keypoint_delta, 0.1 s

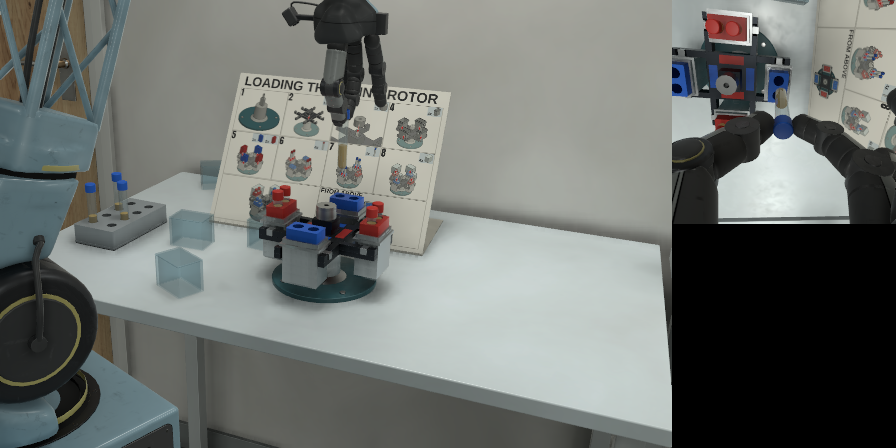R 21 248 1170, 1 100 5, 35 -5 93, 13, tips 0 -20 176, 30 94 176, 0 16 178, -30 98 175. Base. Camera 514, 1 36 93, 100 -3 0

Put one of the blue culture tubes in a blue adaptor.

R513514494507500511499501487t500506498i500500500m500490496r500500500 B500500500
